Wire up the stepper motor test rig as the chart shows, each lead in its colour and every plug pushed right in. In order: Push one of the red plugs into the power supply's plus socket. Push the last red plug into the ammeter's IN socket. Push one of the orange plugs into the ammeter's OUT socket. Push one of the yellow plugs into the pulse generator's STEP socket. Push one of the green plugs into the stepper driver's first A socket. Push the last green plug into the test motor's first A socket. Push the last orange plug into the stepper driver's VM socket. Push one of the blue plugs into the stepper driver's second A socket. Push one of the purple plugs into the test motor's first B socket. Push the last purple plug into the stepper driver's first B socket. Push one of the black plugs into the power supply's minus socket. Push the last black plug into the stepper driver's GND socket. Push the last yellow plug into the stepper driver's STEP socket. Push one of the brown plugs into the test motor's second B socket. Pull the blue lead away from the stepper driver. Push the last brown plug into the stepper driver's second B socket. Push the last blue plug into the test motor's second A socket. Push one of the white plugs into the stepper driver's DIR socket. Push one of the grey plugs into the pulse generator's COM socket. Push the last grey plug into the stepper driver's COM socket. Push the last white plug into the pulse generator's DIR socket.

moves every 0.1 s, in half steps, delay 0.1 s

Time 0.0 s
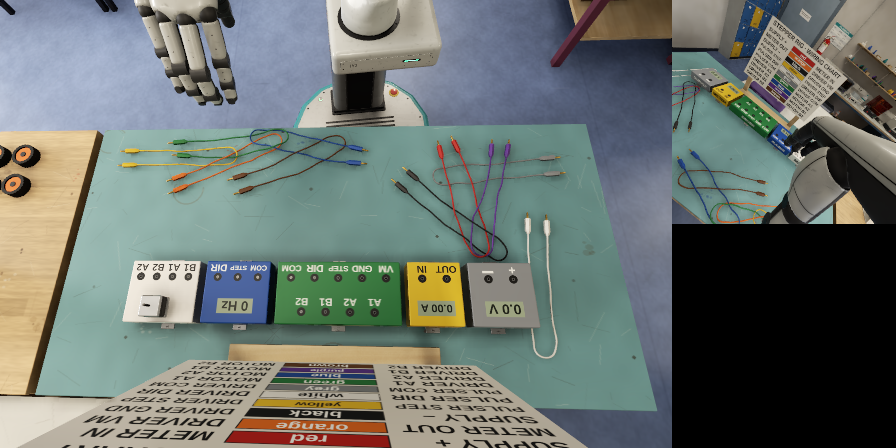C571 R449614365500600500507500400136t521485675i530648677m506649678r482650673l460647646e520547465

hold
Ri499500500m500498500
Ri497500500m500473498r500485502l500497502
Ri494500500m501437479r501441491l502469509
Ri493500499m502424446r502417458l509424494
Rm503447440r503432425l510415454
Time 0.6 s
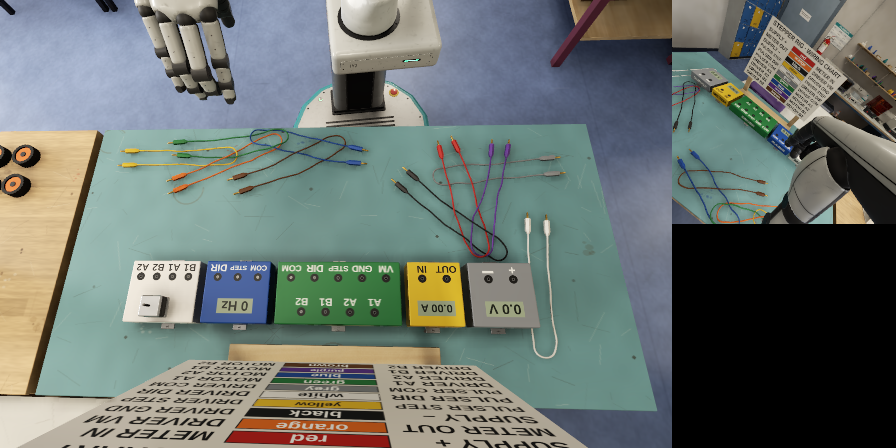C571 R449615365500600500507500400117t521484675i525648677m506598665r483605669l462625654e520547465

Rm502479458r502470436l506448436
Rm501496485l501487452
R500500500m500499491r501500492l500500482
Rr501500497l501500497
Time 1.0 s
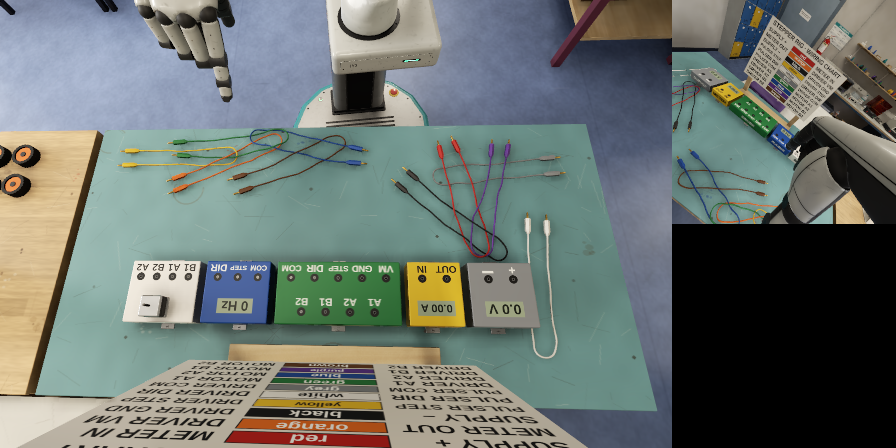C571 R449614365500600500507500400097t521484675i522643678m509562612r485557596l469554590e520547465

Rl501500497
R502500500
R502502498m500500499
R505504497502500500500l501501498
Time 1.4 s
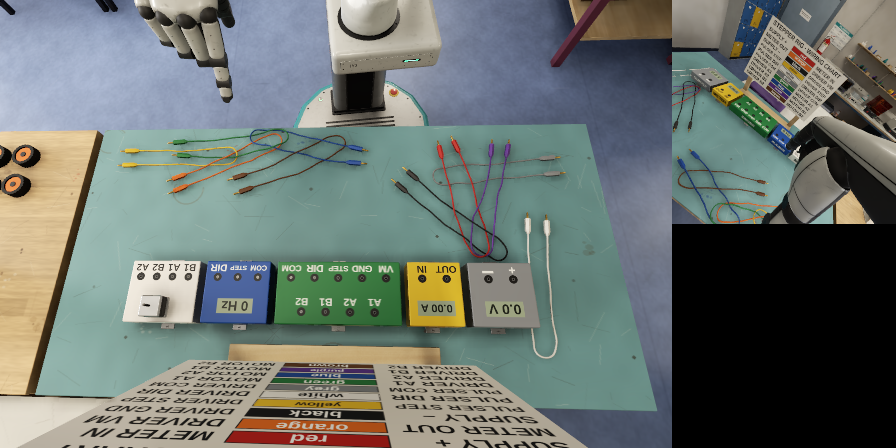C571 R449615365500600500508500400097t521484675i522643678m509562606r486557594l470554587e520547465

R507504497504502501500
R507506495
R507508493504500503500l500500499
R509510493504500503500
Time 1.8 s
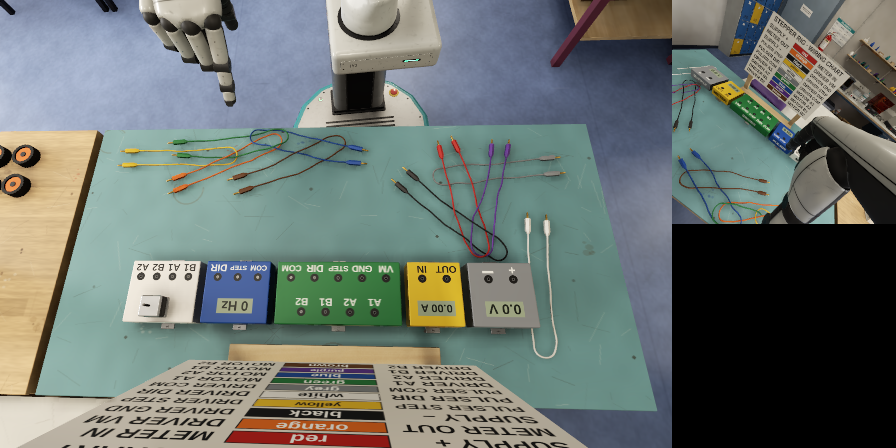C571 R451616364499600503507503400097t521484675i522643678m509562605r486557594l470555585e519547465

R511510494504502501500
R512512492506502501500
R512512488506502503500
R514512486505502505500
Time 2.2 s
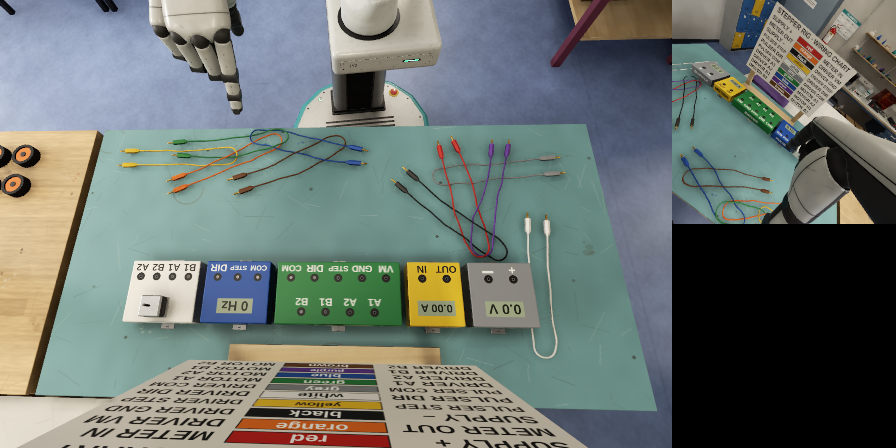C571 R453619362498600508505508400097t521484675i522643678m509562605r486557594l470555585e519547464

R516514487505502505500
R518516487505502505500
R519516485505502505500
R521514481503502505500
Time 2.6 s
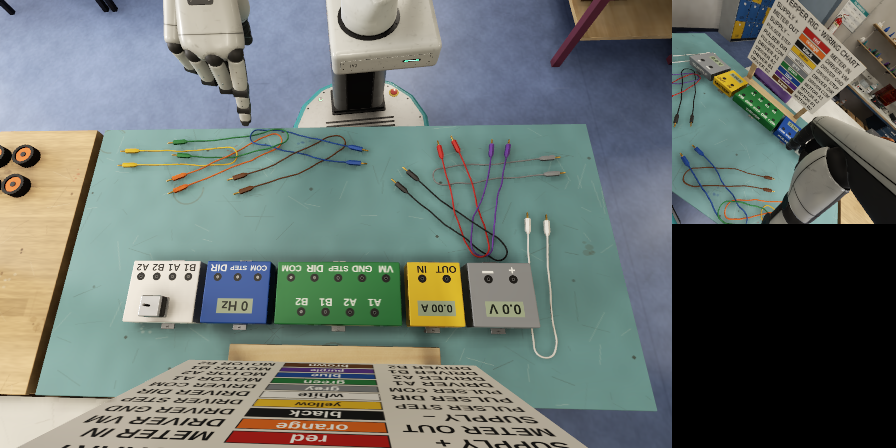C571 R457623359495599512503513401097t521484675i522643678m509562605r486557594l470555585e518547464

R522516479503502507500
R524516480505502509500
R526514478503502509500
R529514474501502508500
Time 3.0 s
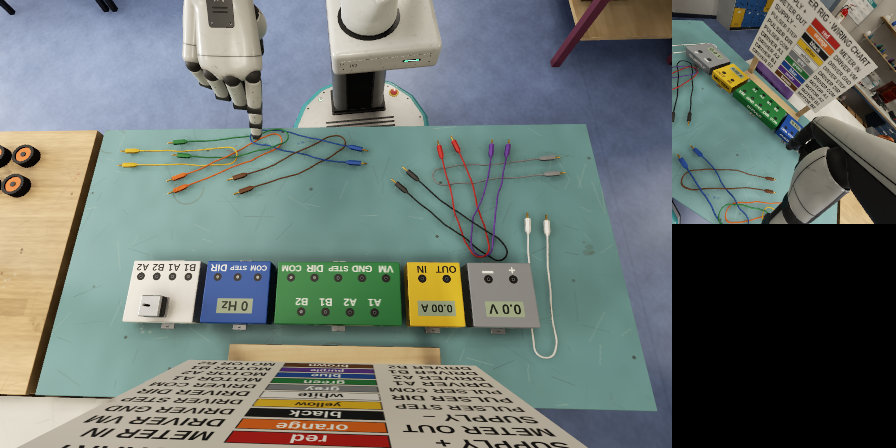C571 R461626354489598516500516401097t521484675i522643678m509562605r486557594l470555585e517547464

R531514473501502508500
R533514471500500510500
R538512468498498510500
R542512467496498510500
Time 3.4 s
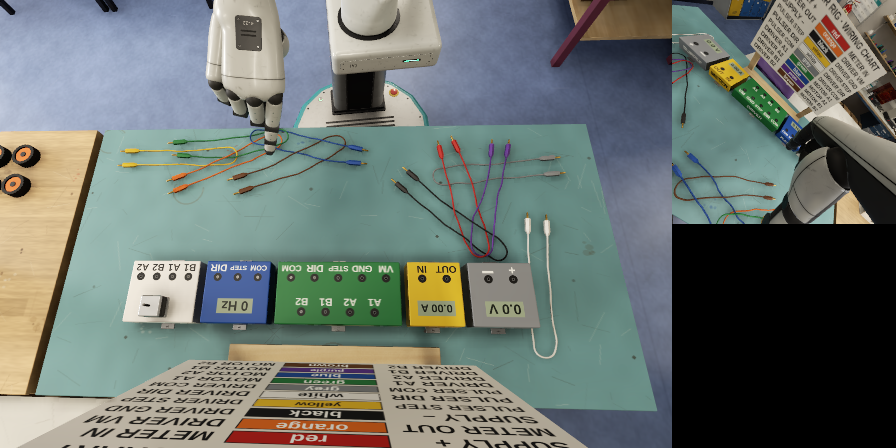C571 R468630347482597517499517401097t521484675i522643678m509562605r486557594l470555585e516547463

R544510465494498509500
R549510464492498509500
R553508462490496509500
R559506461490494509500
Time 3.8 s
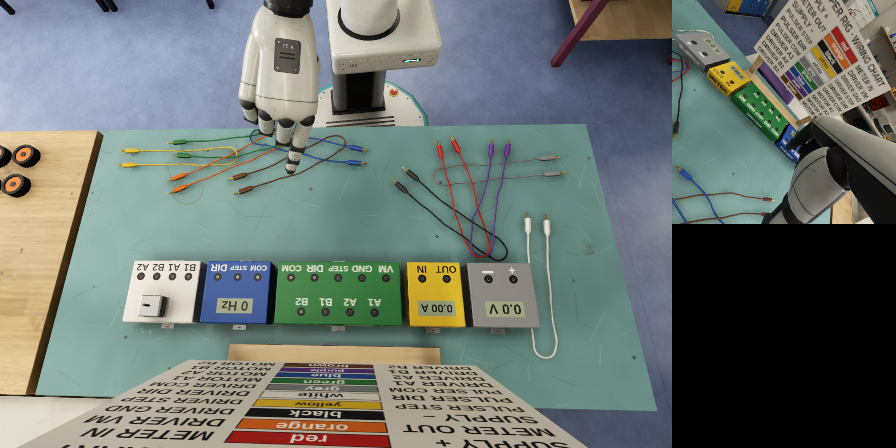C571 R478632338475596512499513401097t521484675i522643678m509562605r486557594l470555585e515547462

R566504458488494508500
R572504459487492508500
R580502461485490506500
R588500462483488503500
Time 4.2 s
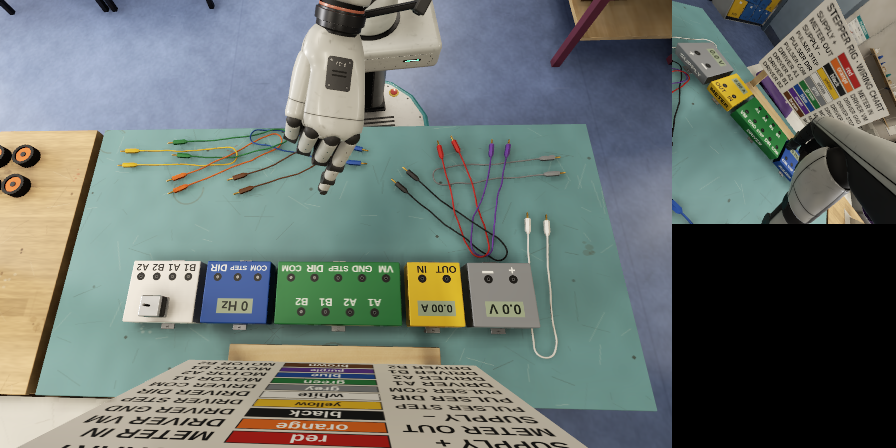C571 R494633328468595502504504400097t521484675i522643678m509562605r486557594l470555585e515547461

R597500464484486501500
R605500467482484499500
R614500471482482497500
R621498478483480495500
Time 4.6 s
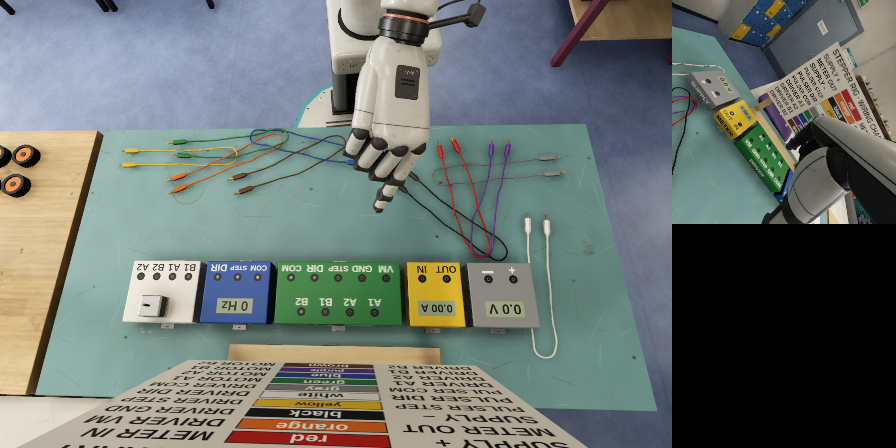C571 R517633319468594487516492402097t521484675i522643678m509562605r486557594l470555585e515547460

R628498485483478493500
R637500495484476489500
R643500504484474487500
R650500513486472487500
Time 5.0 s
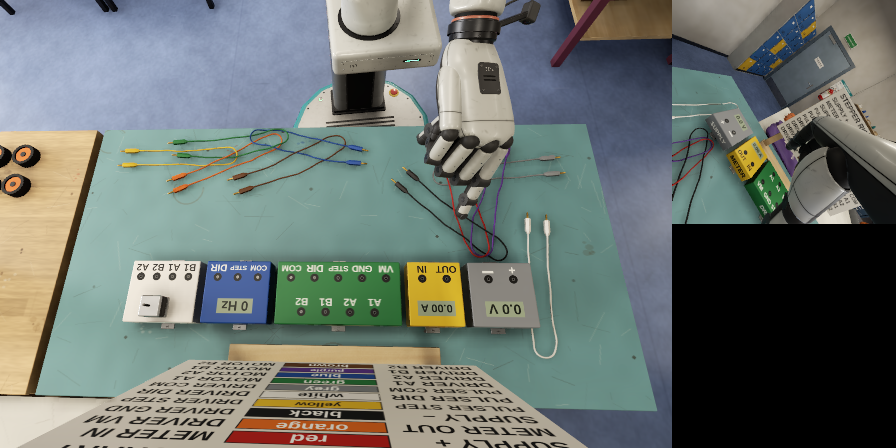C571 R548632316476593471531479407097t521484675i522643678m509562605r486557594l470555585e516547459

R650500523486466487500
R620498520482462489500
R561496512480462497500
R505498505483462505500
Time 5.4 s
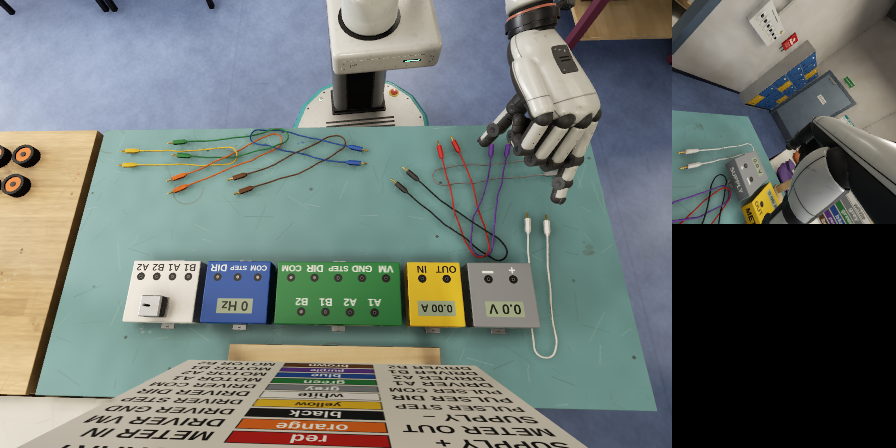C571 R574632319489588455553466422097t521484675i522643678m509562605r486557594l470555585e516547459

R475494502484460511500
R464490506483460515500
R463490516485460520500
R465490525485458526500
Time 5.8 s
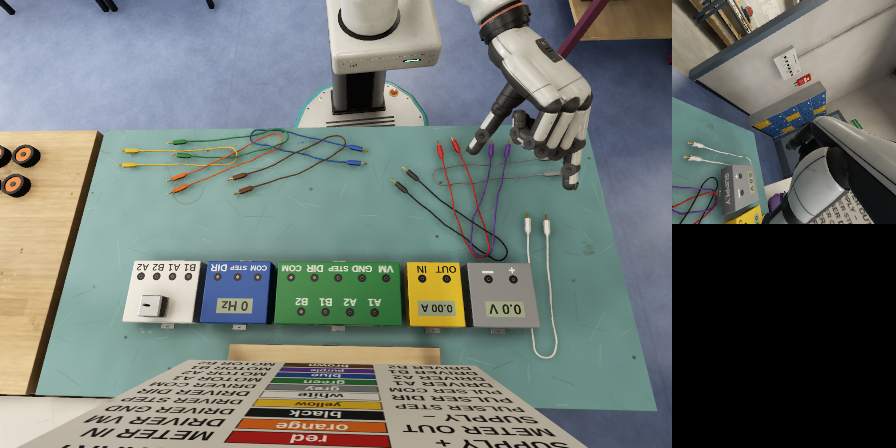C571 R569629320495580441578466447097t521484675i522643678m509562605r486557594l470555585e514547464

R466494533485458528500
R463502540489458529500
R457510548493458531500
R452518555494458534500
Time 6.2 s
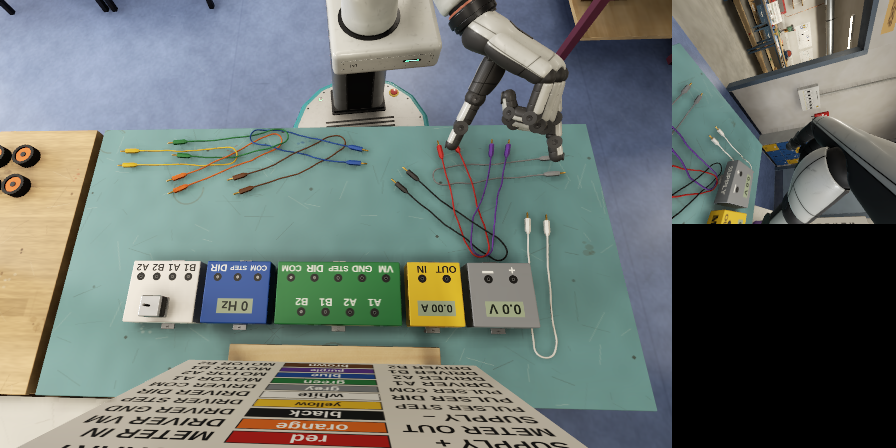C571 R563629328499573432596482479097t521484675i522643678m509562605r486557594l470555585e513548471

R449524560499460532500
R444530566503462533500
R437534573506462536500
R432538578510462536500
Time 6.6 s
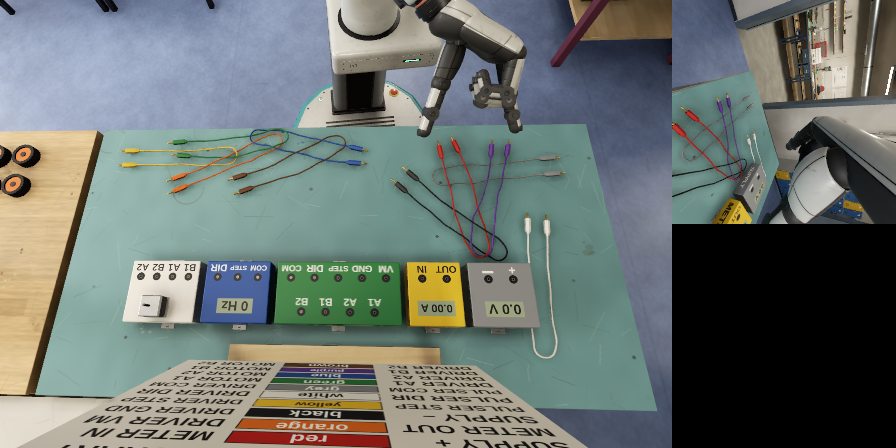C571 R551635343502572431599507511097t521484675i522643678m509562605r486557594l470555585e515549479

R428540581512464535500
R423538582517466533500
R428534581521470532500
R437528573526476527500
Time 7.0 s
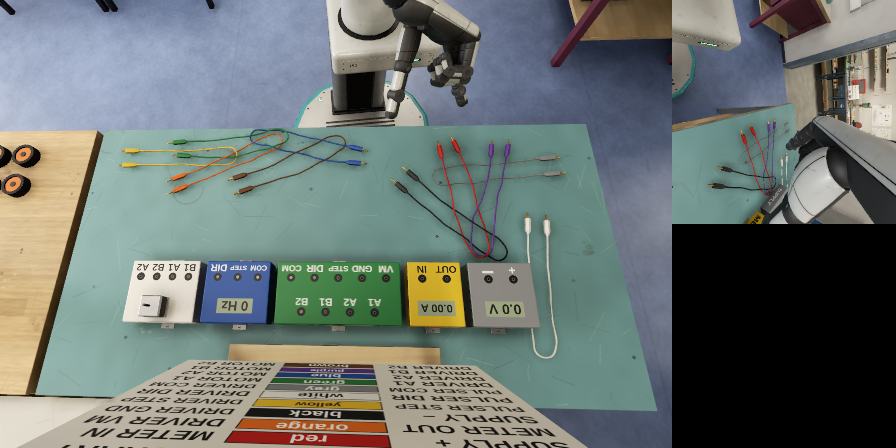C571 R536644363503579439588527538097t521484675i522643678m509562605r486557594l470555585e518550484

R458516556534486518500
R490502525537498506500
R517494497536506500500
R533492485533510497500
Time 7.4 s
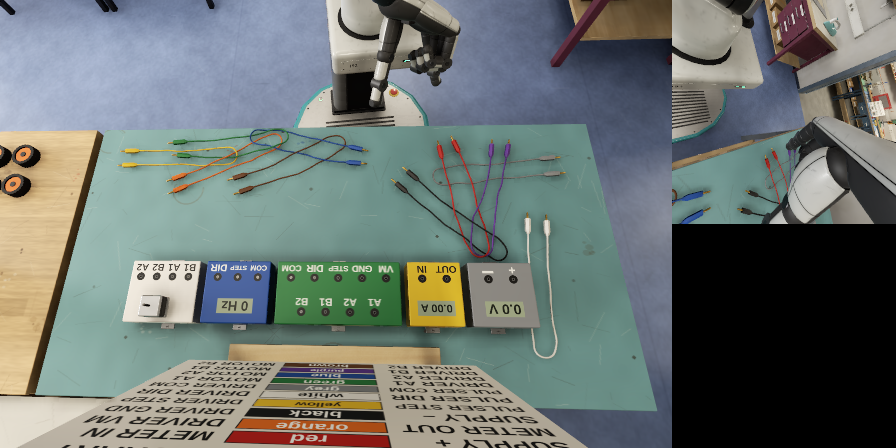C571 R533646371500592460584521549097t521484675i522643678m509562605r486557594l470555585e517548475

R538492482529512497500
R535492484527512496500
R535494484527510496500
R535494486525508496500
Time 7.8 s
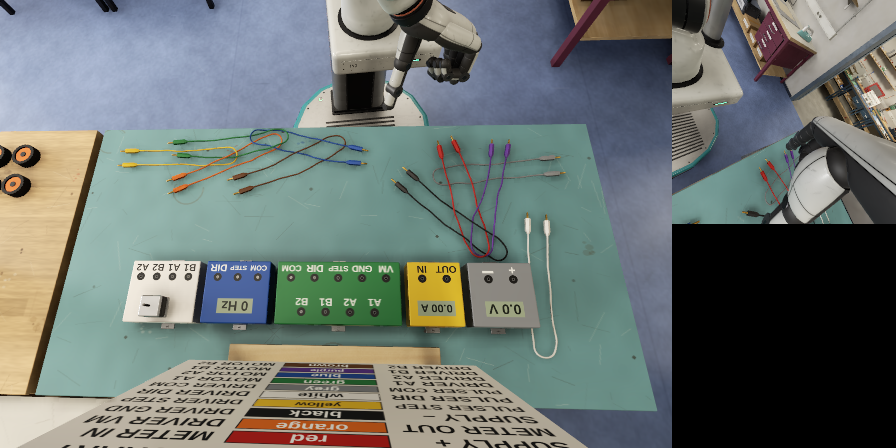C571 R541645369499598481589510545097t521484675i522643678m509562605r486557594l470555585e515547460

R535496488523508498500
R532498489522508500500
R532498489522508502500
R532498491520508501500
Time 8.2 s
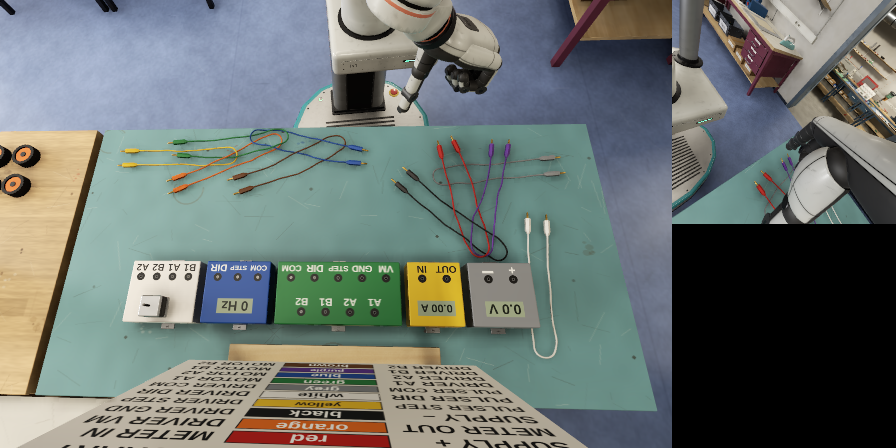C571 R548644368498600499591502541097t521484675i522643678m509562605r486557594l470555585e516548448

R530500493518506501500
R528500492518506501500
R528502492518506503500
R527502494518504503500
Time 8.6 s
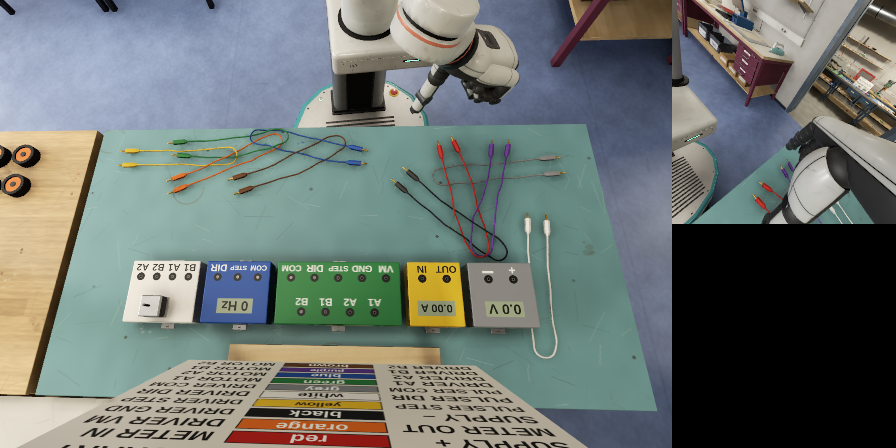C571 R555645366496599514593499536097t521484675i522643678m509562605r486557594l470555585e518550438

R525502496515504505500
R521502495513504504500
R521502495513504504500
R521502497513504504500
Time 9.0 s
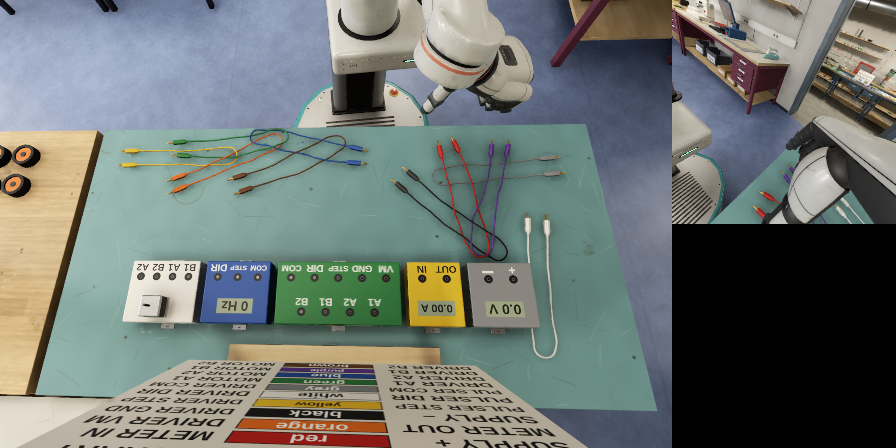C571 R560645366492596525594499534097t521484675i522643678m509562605r486557594l470555585e520553430

R518502499512504504500
R516502499510502504500
R514504498510502504500
R512504498508502503500
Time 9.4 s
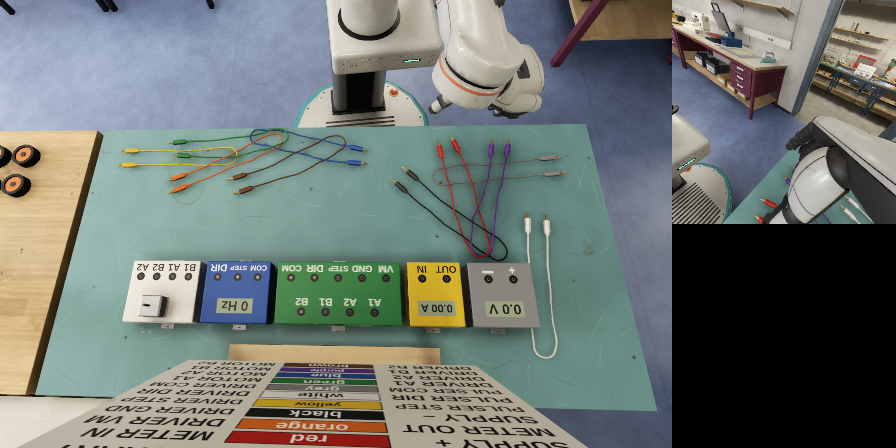C571 R564646366490594534595499532097t521484675i522643678m509562605r486557594l470555585e522555425

R510502500508502503500
R510500502506502503500
R508500501504502501500
R506500501504502501500
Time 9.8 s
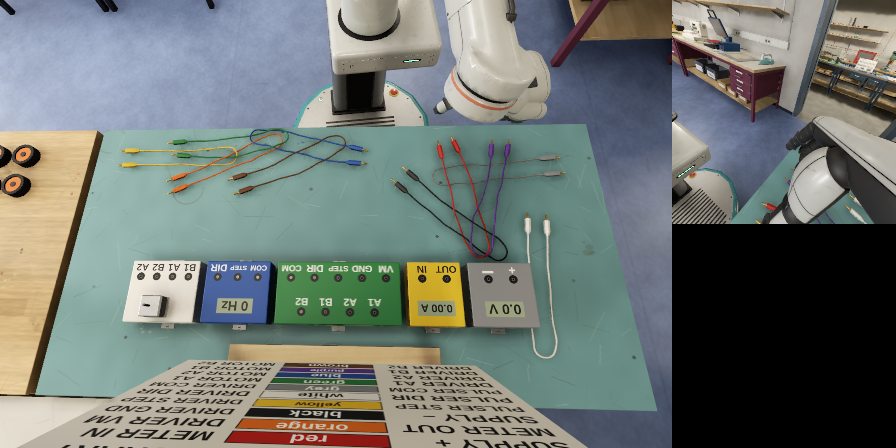C571 R567646366488592538595500530097t521484675i522643678m509562605r486557594l470555585e523557422

R504500501
R504500501502500502500
hold
hold
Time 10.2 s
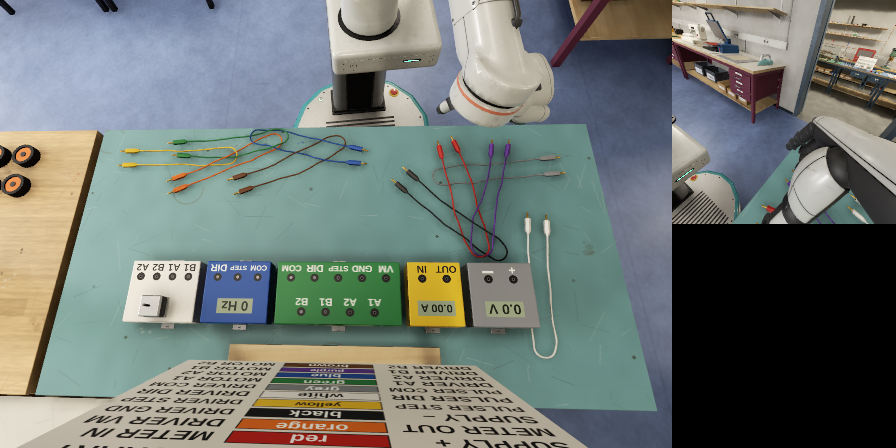C571 R568647365487591540595501530097t521484675i522643678m509562605r486557594l470555585e524557421

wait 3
R497498504
hold
R497498504
hold
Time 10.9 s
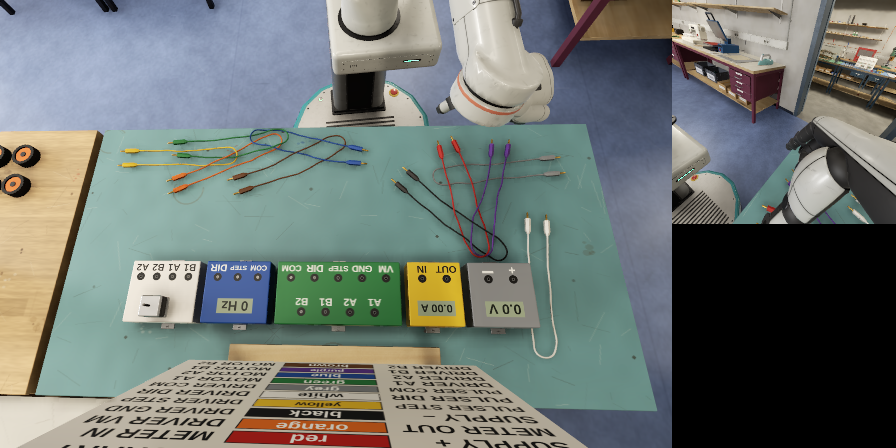C571 R568646366487591540595501530097t521484675i522643678m509562605r486557594l470555585e524557421

hold
R498500502t500501501i499500500
R498506502t500507501i500495500
R498514502t500513501i500490500
R498518502t500514502i500489500
R498526502i500490500
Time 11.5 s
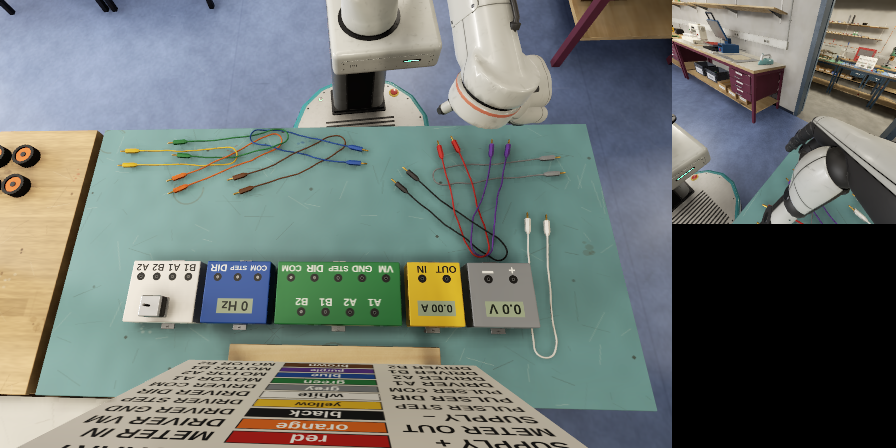C571 R567649366487591540595501530084t521493676i522634678m509562605r486557594l470555585e524558420

R496532501500500498500i500489500
R497538504t500503498i500490500
R499540504500500500500t500507499i500490500
R500542502t500509500i500489497
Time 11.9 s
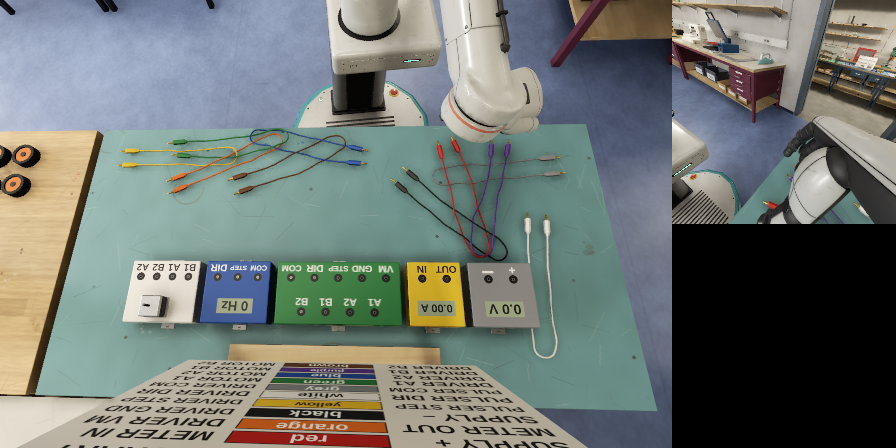C571 R567657366487590541595500530068t522502677i521621678m509562605r486557594l470555585e525559417

R498542502t500511500i500489491
R497542504t500511500i501488483
R500540502t500509500i502489482
R500536502t500508496i502490488
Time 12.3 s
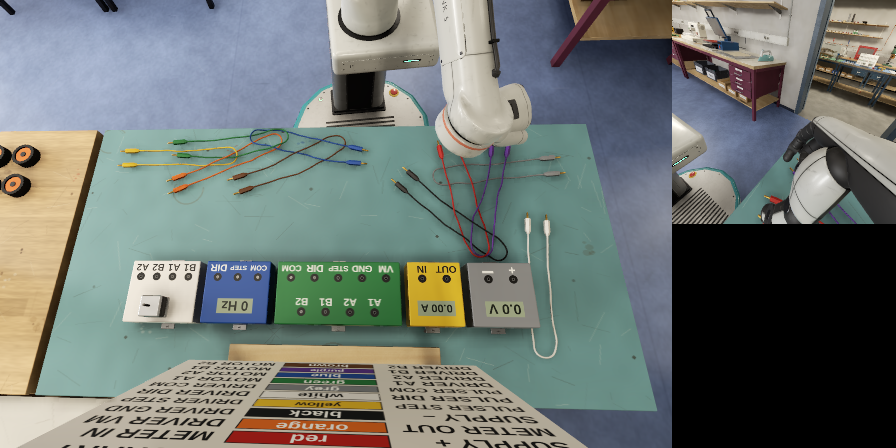C571 R567666366487590541595500530046t522516677i522604664m509562605r486557594l470555585e526562413

R500532502t500509489i501490496
R500528502t501512480i501494499
R498524502t501510482i500496500
R498516500t501510489i500498500
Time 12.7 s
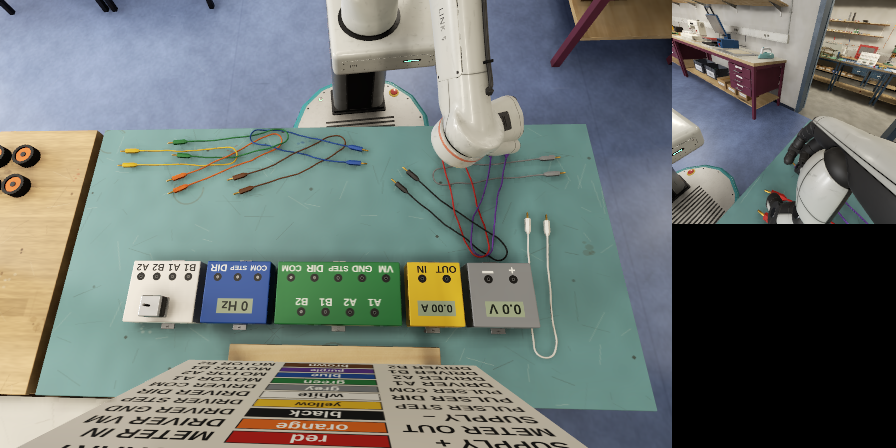C571 R568674366487590541595500530026t523530661i524594657m509562605r486557594l470555585e526564410

R498510500t501509497
R498504500t499498503i500498499
Rt500502501i502491497m500500497r499501497l500501498
Rt500498499i500499500m500500501r499500500l500501500
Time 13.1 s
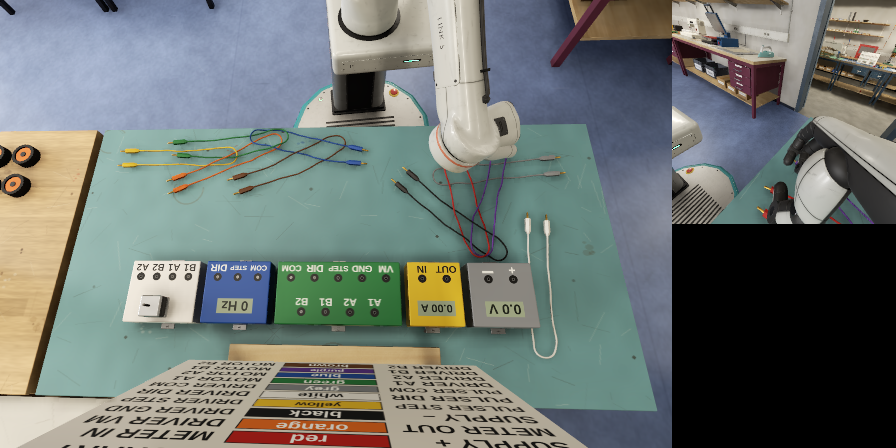C571 R567676365487590541595500530020t523536657i524592656m509562605r486557594l470555585e526564410

Rt502506498m500500501r500500501l500500501
Ri499504501
Rt501504499
hold
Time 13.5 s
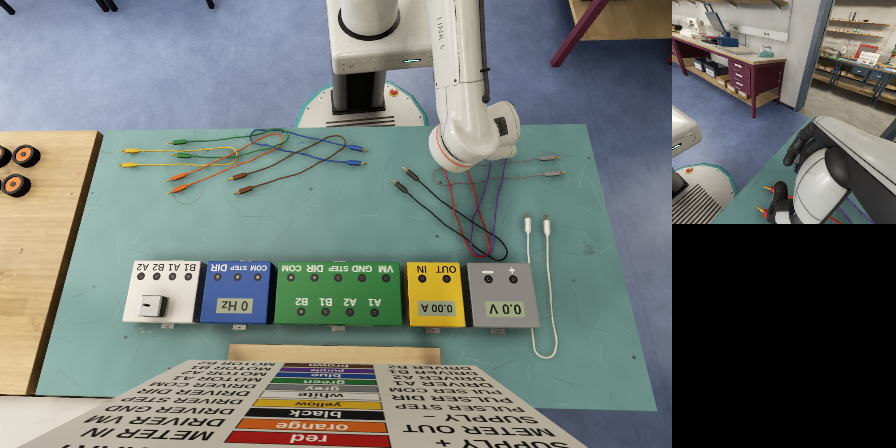C571 R567676365487591541595500530015t524541655i525591657m509562605r486557594l469555585e526564410

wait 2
R498502502t500501500i500498500
R496508501i500498499l501500499
R496516501t500507497i501492497m500500497r500501497l501501497
R498522502t500499500i500499500m500500501r499500500l501500500
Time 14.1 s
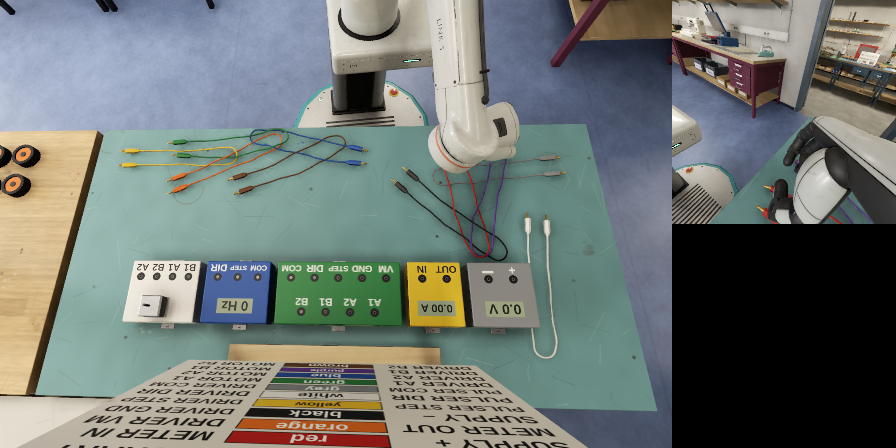C571 R567678365487590541595500530012t524542654i525590656m509561605r486557594l470555584e526565409

R497530504500502500500t501505498i501495498m500500499r500500498l500500499
R497534504t500499502i500502502m500501502r500500502l500500501
R498536502t500502500i500497500m500501500r500500499l500500499
R500534500t499498501i499502501m500501502r500500501l500500501
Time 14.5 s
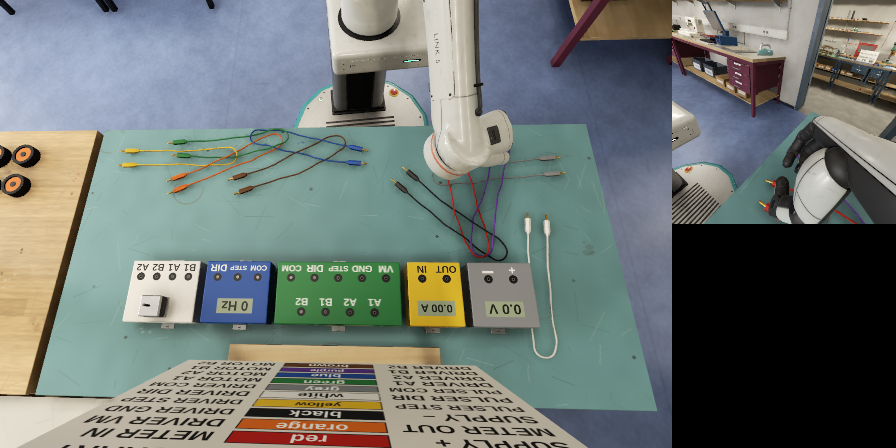C571 R567685366487590541596500529008t525546654i525588656m509562604r486557593l470556584e527568405

R498530502m500500501r500500501
R496524501t500499501
R498518502
R500512502
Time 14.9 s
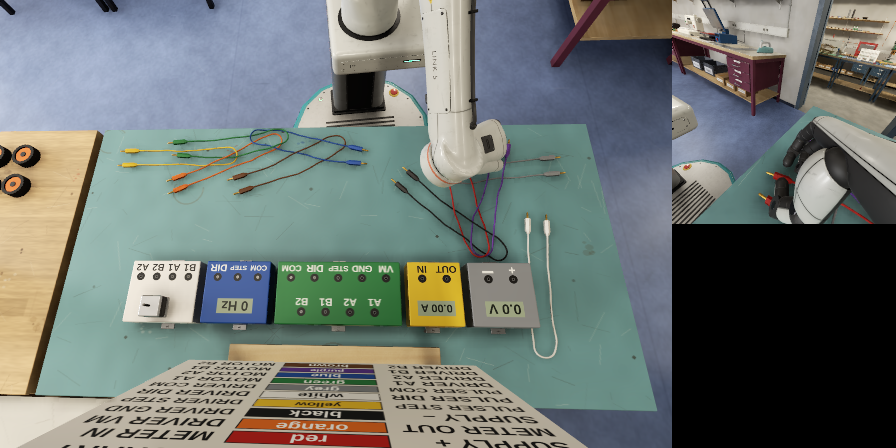C571 R567692365487590541596500529010t524544654i525589656m509562605r486557594l469556584e527570402

hold
hold
hold
R500500500
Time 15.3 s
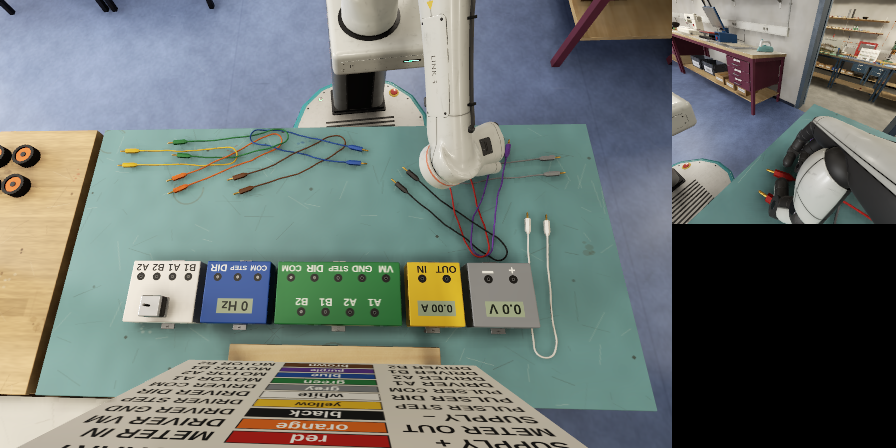C571 R567693365487590541596500529010t524544655i525589656m509562605r486557594l469556584e528570402

R500502500
R500504502
R499504504
R499504504
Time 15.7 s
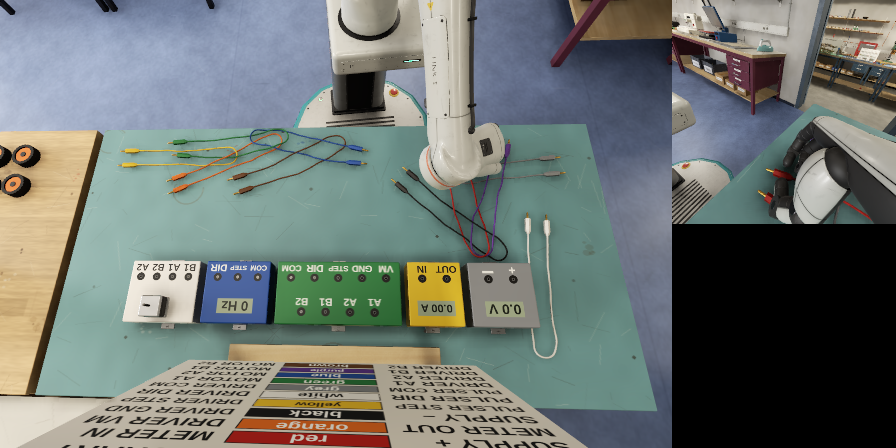C571 R567694365487590541596500529010t524545655i525589656m509562605r486557594l469556584e528571402

R499504504
hold
Rt499499500
hold
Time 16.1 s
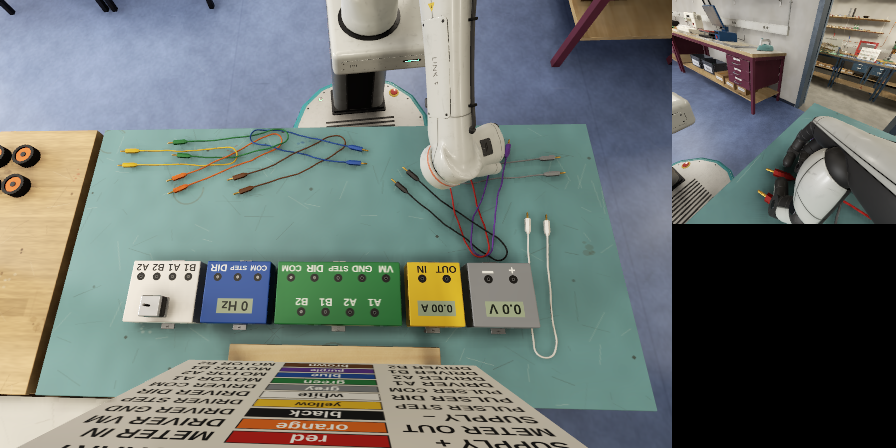C571 R567694365487590541596501529009t525545654i525589656m509562605r486557594l469556584e528571402

hold
Rt499499501
R499504504
R499506504
Rt498499501
R497508504
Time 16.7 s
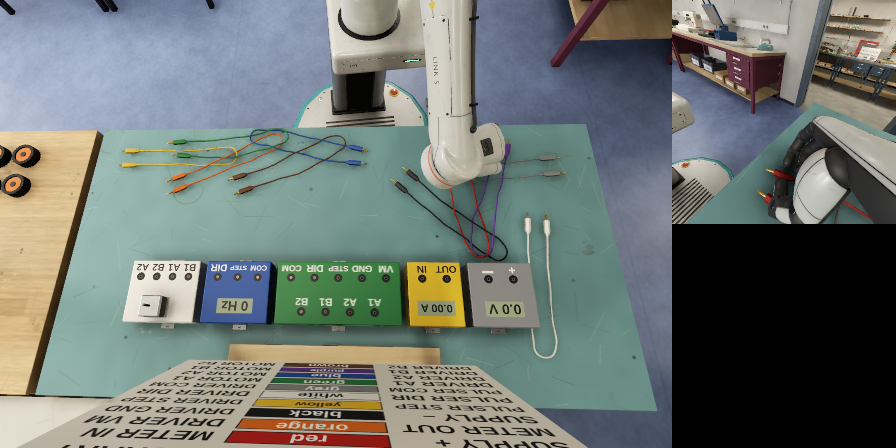C571 R567694365487591540596501529009t525545654i525589656m509562605r486557594l469556584e528571402

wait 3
Rt497498502
hold
R497506506503500496500
Rt496498502
R497506504t498503501i500497501
Rt499505500i500496500
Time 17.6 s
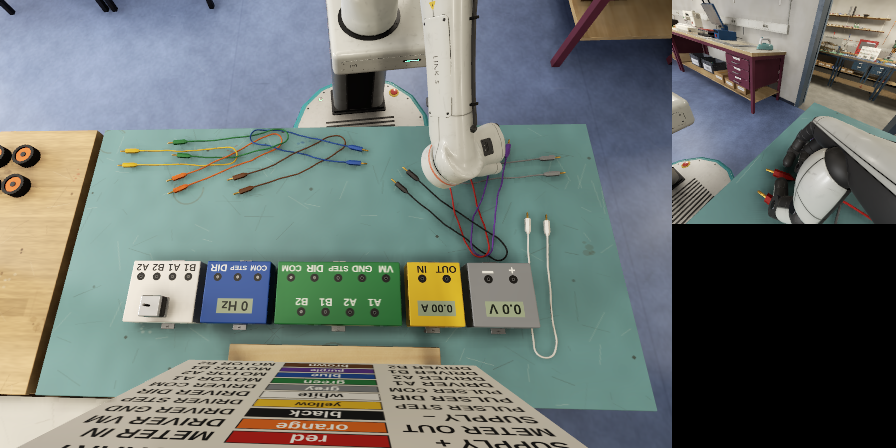C571 R567694365487591540596501529009t525545655i525588656m509562605r486557594l469556584e528571402

Ri500495500
Rt499503500i501495500
Rt499503500i501495500
Ri501495500
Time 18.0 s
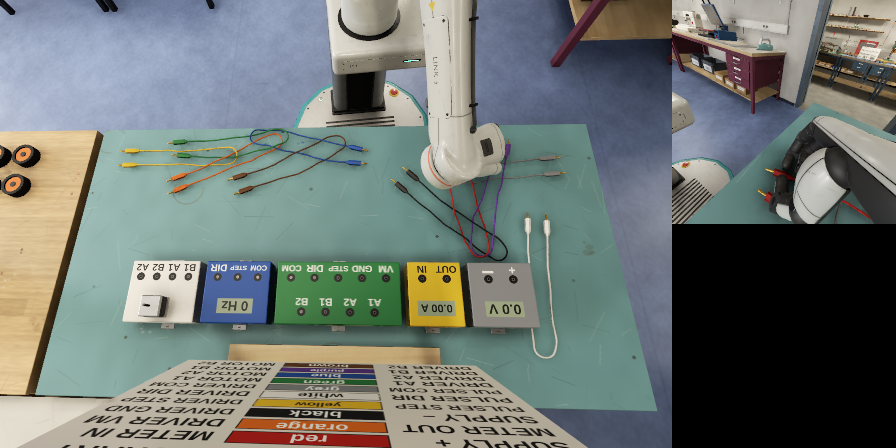C571 R567694365487590541596501529001t526550654i526582657m509562605r486557594l469556584e528571402

Rt499503500i501495500
Rt499503500i500495500
Rt499504500i500495500
Rt499500500i500499500
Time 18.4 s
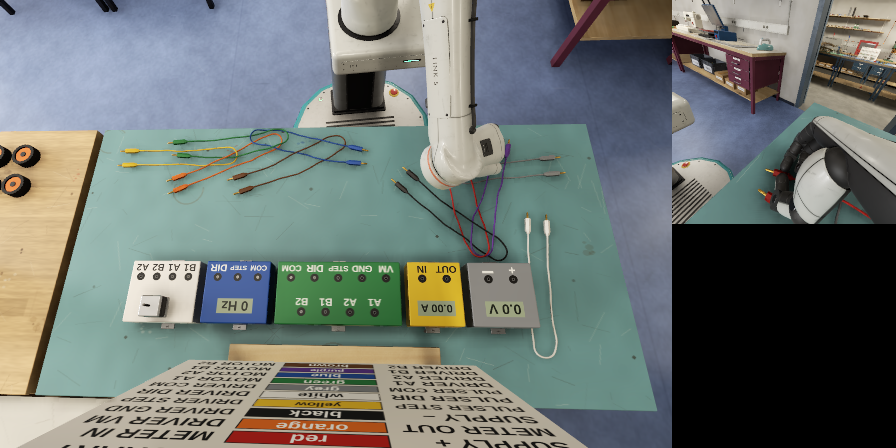C571 R567694365487590541596501529000t526551655i526578658m509562605r486557594l469556584e528571402

Rt499502499i501497498m500500499r500500499l501500499
Rt499503498i501496497m500500495r500500496l501501496
hold
Rt499505498i500496498m500500495r500500496l501501496
